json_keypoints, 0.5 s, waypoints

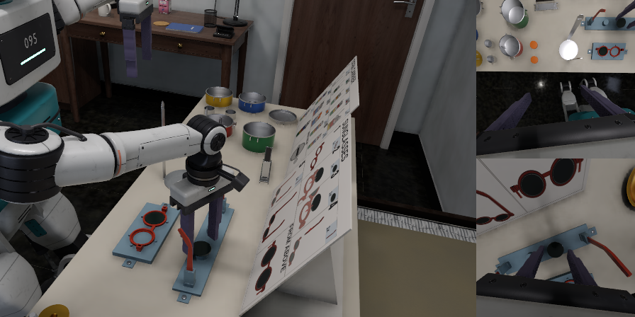R 532 -157 46, 0 0 -100, -63 -77 0, 60. L 309 210 292, 0 0 -100, 0 -100 0, 128. Camera 611 -797 659, -2 85 -53, 99 7 8
{"right": {"points": [532.1, -157.3, 166.4, 557.3, -126.3, 46.3, 506.4, -188.2, 46.4]}, "left": {"points": [309.6, 210.5, 412.0, 309.4, 136.4, 292.0, 309.3, 284.4, 292.0]}}

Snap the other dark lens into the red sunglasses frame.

{"right": {"points": [532.5, -157.5, 153.9, 560.4, -128.8, 34.0, 504.8, -186.4, 33.9]}, "left": {"points": [309.3, 210.5, 412.4, 309.3, 136.5, 292.5, 309.2, 284.5, 292.4]}}
